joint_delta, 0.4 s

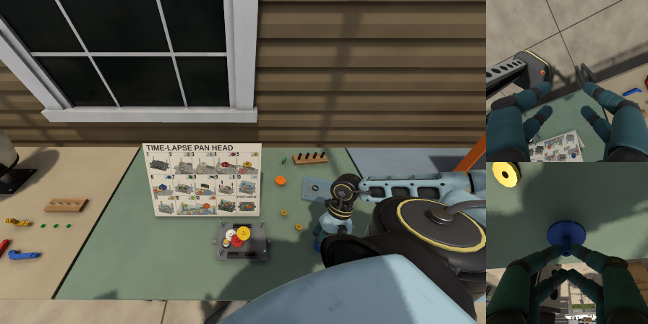R joints 72 112 -120 131 -95 66 -39, 129 -361 79, -34 25 -91, -59 -80 1, 8, tips 18 -13 130, 19 11 130, -19 6 128, -19 -6 128. L joints 95 120 -67 126 -75 113 44, 234 471 372, 0 0 -100, 82 57 0, 40, tips 19 28 131, 19 -28 131, -19 -28 131, -19 27 131. Torso joints 798. Base. Head -30 48. Camera 118 -39 677, 58 -33 -74, -50 -87 0

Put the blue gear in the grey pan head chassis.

R534312558543535525735492t500508497i500487495m500494497r500506497 L500500500500500500499501t500500500i500500500m500500500r500501500 B500500500
